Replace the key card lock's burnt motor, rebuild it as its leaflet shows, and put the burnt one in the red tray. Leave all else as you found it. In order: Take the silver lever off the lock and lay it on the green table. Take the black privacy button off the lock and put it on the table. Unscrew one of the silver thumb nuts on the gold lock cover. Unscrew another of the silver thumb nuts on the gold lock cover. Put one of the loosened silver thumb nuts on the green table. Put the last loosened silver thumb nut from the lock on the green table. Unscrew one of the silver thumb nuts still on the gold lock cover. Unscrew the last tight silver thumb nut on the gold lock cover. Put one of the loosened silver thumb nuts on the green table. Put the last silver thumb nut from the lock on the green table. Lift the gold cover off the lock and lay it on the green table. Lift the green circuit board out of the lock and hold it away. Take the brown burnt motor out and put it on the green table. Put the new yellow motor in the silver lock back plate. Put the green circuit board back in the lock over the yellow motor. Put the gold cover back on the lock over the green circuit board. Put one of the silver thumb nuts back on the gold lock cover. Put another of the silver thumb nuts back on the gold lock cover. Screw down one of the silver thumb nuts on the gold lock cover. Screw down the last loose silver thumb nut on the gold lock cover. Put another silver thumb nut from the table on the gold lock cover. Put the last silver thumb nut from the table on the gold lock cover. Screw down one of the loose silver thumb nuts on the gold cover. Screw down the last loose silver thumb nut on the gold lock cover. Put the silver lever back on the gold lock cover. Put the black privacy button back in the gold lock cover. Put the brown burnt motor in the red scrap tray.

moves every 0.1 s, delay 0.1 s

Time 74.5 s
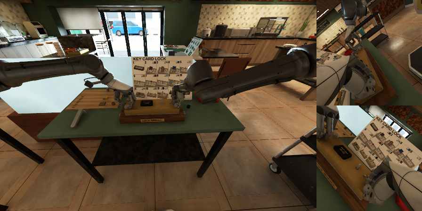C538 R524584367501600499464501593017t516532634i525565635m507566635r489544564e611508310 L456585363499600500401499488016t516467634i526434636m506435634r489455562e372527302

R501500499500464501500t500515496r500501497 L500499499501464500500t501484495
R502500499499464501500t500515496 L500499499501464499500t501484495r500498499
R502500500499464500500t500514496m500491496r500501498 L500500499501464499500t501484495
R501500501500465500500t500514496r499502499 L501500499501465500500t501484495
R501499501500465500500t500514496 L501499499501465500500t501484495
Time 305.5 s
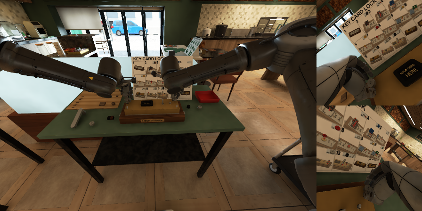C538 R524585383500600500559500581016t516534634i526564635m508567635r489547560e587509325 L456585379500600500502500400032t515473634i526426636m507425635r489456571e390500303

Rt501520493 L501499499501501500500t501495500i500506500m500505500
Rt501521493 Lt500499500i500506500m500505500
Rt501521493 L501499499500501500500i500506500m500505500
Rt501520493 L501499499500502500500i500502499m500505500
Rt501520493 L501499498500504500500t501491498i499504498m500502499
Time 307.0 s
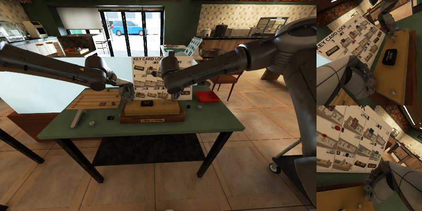C538 R524584383500600500559500581016t516534634i525565636m507567635r489547560e587509325 L455585380500600500433500425015t516466634i526433636m506436634r489455563e384502299

Rt502520493 L502498498500535500500t501482494i497513495m501503498r500499498
Rt502521493i499495498 L503498497500536500500t501480493i497515494
Rt502521493 L503497496499536500500t501481493i497517494m500502498
Rt502521493 L504498495499536500500t501481493m500501499e515528524
Rt502521493 L504498494499532500500t501481494e519521523
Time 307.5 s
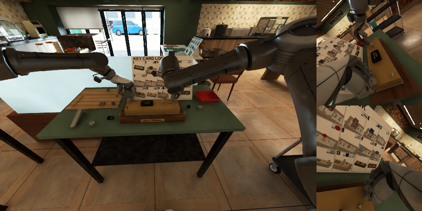C538 R524584382500600500559500581015t516534634i525564635m506567635r489547560e587509324 L456585380500600501402500479013t516465634i526431636m506439633r489454560e381519306

Rt501521493 L503498494499520501500t501481494i498517495m501499501
Rt501521493 Lt501479493i497517494
Rt501521493 L501499495499502501500t501479493
Rt501521493 Lt501479493
Rt501521493 L501499495499503501500t501479493
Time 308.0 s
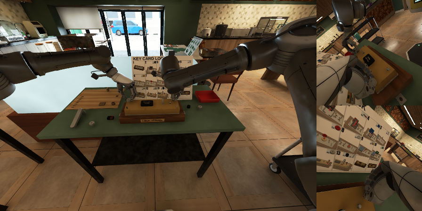C538 R524584382500600500559500581016t516534634i525564635m506567635r489547560e587509324 L456585380501600501400501509015t516467634i526433636m506439633r489454560e385524311

Rt501521493 L501499495499512501500t501479493
Rt501521493 L501499495499522501500t501479492
Rt501521493 L501499495499526502500t501479493m500499500
Rt501521493m500487494 L501499495500527502500t500480493e528509520
Rt501521493 L500499495500527501500t500480493i498517494m501497501e529506518
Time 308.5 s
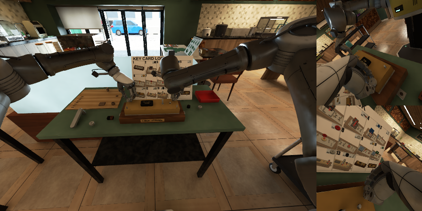C538 R524584382500600500559500581016t516534634i525564635m506567635r489547560e587509324 L456585380501600500406501535013t516465634i525432636m506440633r489454560e391528316

Rt501521493 L500498495499527501500t500480494i498518494
Rt501521493 L499498494499528502500t500480493
Rt501521493 L499499494500526502500t500479493
Rt501521493 L499499496500516502500t500479493i497517494m500502500
Rt501521493 Lt500478492i497515494m500503499
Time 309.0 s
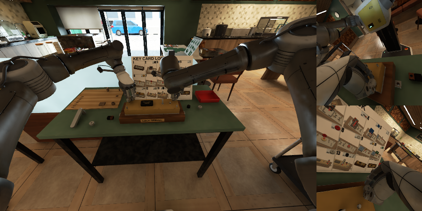C538 R524584382500600500559500581016t516534634i525564635m507567635r489547560e587509324 L456585380502600500433501574016t516467634i526434636m507436634r489454560e403531323

Rt501521493 L499499497t500478492m500502499
Rt501521493 Lt500478492
R501499499500500500500t501521493 L500499498500500500500t500478493
Rt501521493 Lt500478493
Rt501521493 Lt500478493m500501500
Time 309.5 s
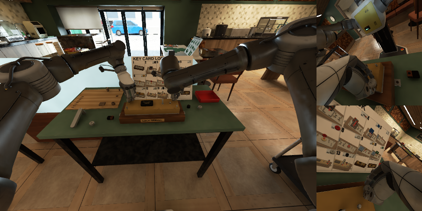C538 R524584382500600500559500581016t516534634i525564635m507567635r489547560e587509324 L457585380503600500436502577016t516467634i526434636m506437634r489454560e405532324

Rt501521493 Lt500478493
Rt501521493 L501499498500500500500t500478493
Rt501521493 Lt500478493
Rt501521493i499496499 Lt500477493
R501499499t501521493 Lt500477493
Rt501519494m499488495 Lt500480493i497514495
Rt500509498i500498500m499494498 L500499498500500502500t500491497i498506498
R502499498t500499500i500500499m500499500 L498499497500500504500t500501500i500499500m500499500
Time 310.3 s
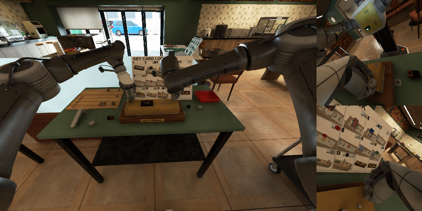C538 R524584383500600500559500581016t516534634i525564635m507567635r489547560e587509324 L457585380504600500436502577016t516467634i527434636m506437634r489454560e405532324

Ri500501500m500501500
L499499498500501502500m500499500
Rt500500499i500501500m500501500 Lt500500499i500499500m500498500
Rt500499500i500502500m500502500 Lt500501500i500498500m500497500
Rt499495500i500507500m500505500r500499502 Lt499505500i500494500m500492501r500501502
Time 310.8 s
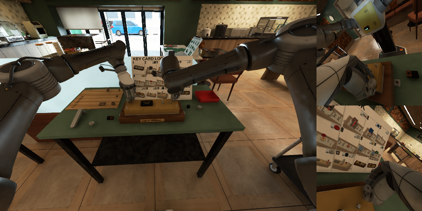C538 R524584382500600500559500581020t515531634i526566635m507569635r489547560e587509324 L456585380501600500437500577020t515470634i527432636m506436634r489454560e405532324

Rt499492500i500511500m500507500r500498505 L499499498t499508500i499492500m501487501r500501505
R502491499t499494500i500508500r500497507 L498491497t499505500m501490501r500502508
R505479500t500498500r500498507 L496480496t500501500m500496500r500502507
R513477500500494500500r500499505 L491477493500495500500r500501505
R522482500500487500500t500501500r500500503 L484483489500489500500m500501500r500500503
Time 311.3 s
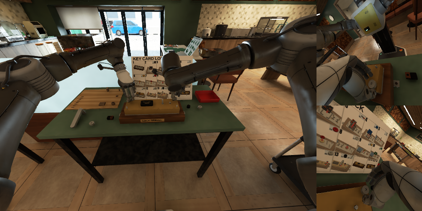C538 R525581382500600500559500581037t514524634i526577635m507576635r489544568e588508323 L455581379500600500437500577037t514476634i526424636m507423635r489456568e404530323

R528491501500483500500 L480491488500484500500e471492484
R530496502500481500500r500500501 L480496487499482500500e469493480
R531499503500481500500 L480498486499482500500e469495479
R531500503500482501500 L479499486500482500500r500500501
R531500501500482501500 L479499486500481499500
